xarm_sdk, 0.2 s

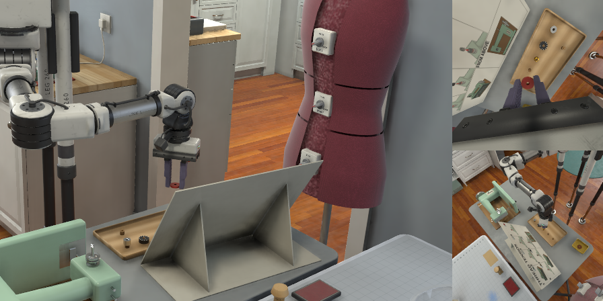R 543 343 164, 0 0 -100, -57 -82 0, 25. Base. Camera 2052 -250 901, -84 41 -37, 41 91 7
arm.set_servo_cartesian([543.1, 343.0, 164.1, -179.8, -0.1, -34.9])
arm.set_gripper_position(195)
base.move(0.0, 0.0, 0.0)

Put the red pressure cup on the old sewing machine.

arm.set_servo_cartesian([565.2, 322.9, 198.6, -179.9, -0.1, -34.9])
arm.set_gripper_position(172)
